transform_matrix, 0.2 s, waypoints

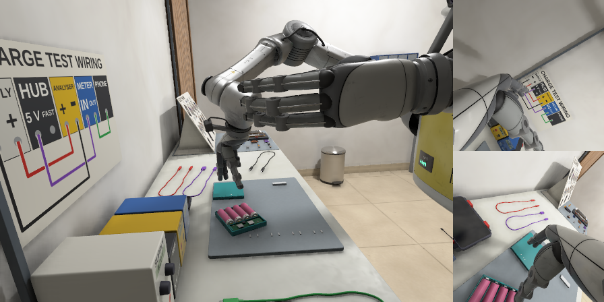R 630 -36 77, -7 14 -99, 44 -89 -15, 104, tips 9 -10 133, 26 111 135, 7 112 135, -11 43 71. L 510 268 347, 75 -66 2, -66 -74 16, 104, tips 9 10 133, 25 -112 135, 6 -113 135, -11 -113 131. Base. Camera 535 641 364, 14 -95 -28, -99 -13 -6
right matrix: 0.896 0.440 -0.066 0.630 0.445 -0.885 0.136 -0.036 0.001 -0.151 -0.989 0.077; gripper: 0.104; thumb: 0.009 -0.010 0.133; index: 0.026 0.111 0.135; middle: 0.007 0.112 0.135; ring: -0.011 0.043 0.071
left matrix: 0.088 -0.658 0.748 0.510 0.132 -0.737 -0.663 0.268 0.987 0.157 0.022 0.347; gripper: 0.104; thumb: 0.009 0.010 0.133; index: 0.025 -0.112 0.135; middle: 0.006 -0.113 0.135; ring: -0.011 -0.113 0.131
base: 0.000 0.000 0.000

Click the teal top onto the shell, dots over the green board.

right matrix: 0.616 0.786 -0.052 0.636 0.788 -0.614 0.046 -0.059 0.004 -0.069 -0.998 0.073; index: 0.025 0.112 0.135; ring: -0.011 0.044 0.071
left matrix: 0.087 -0.657 0.749 0.510 0.131 -0.738 -0.662 0.268 0.988 0.156 0.021 0.346
